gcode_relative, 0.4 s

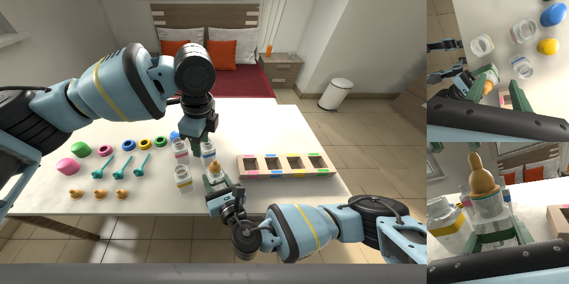R 449 0 54, 91 37 -17, 37 -93 0, 51. L 471 36 187, 0 1 -100, 95 -32 0, 47. Base. Head 0 49. Camera 198 0 511, 66 0 -75, 0 -100 0

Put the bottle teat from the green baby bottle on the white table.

T1 G91 G1 X0.0 Y0.0 Z0.0 A0.0 B0.0 C0.0 S40.2
T2 G91 G1 X-30.6 Y-35.9 Z-23.4
